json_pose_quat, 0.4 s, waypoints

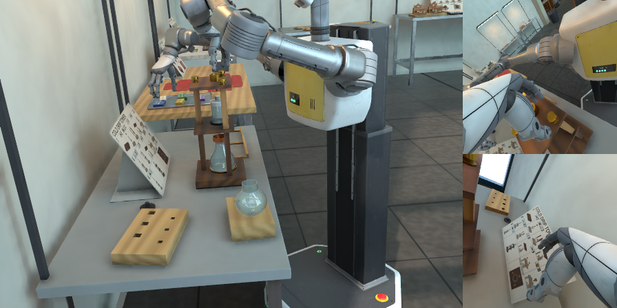R 441 -520 315, 0 0 -100, 92 39 0, 89, tips 10 -1 133, 26 104 135, 7 104 135, -11 44 71. L 344 -185 451, -1 0 -100, 79 61 -1, 61, tips 12 -12 134, 26 -89 135, 6 -89 135, -11 -43 71. Base. Camera 1035 1279 727, -41 -84 -35, -89 46 -7
{"right": {"position": [0.441, -0.520, 0.315], "rotation": [0.000, 0.552, 0.834, 0.001], "gripper": 0.089, "thumb": [0.010, -0.001, 0.133], "index": [0.026, 0.104, 0.135], "middle": [0.007, 0.104, 0.135], "ring": [-0.011, 0.044, 0.071]}, "left": {"position": [0.344, -0.185, 0.451], "rotation": [0.007, -0.440, -0.898, 0.001], "gripper": 0.061, "thumb": [0.012, -0.012, 0.134], "index": [0.026, -0.089, 0.135], "middle": [0.006, -0.089, 0.135], "ring": [-0.011, -0.043, 0.071]}, "base": [0.000, 0.000, 0.000]}

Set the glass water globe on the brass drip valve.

{"right": {"position": [0.441, -0.520, 0.316], "rotation": [0.000, 0.553, 0.833, 0.000]}, "left": {"position": [0.388, -0.053, 0.409], "rotation": [0.006, -0.390, -0.921, 0.001], "middle": [0.006, -0.090, 0.135], "ring": [-0.010, -0.043, 0.071]}}
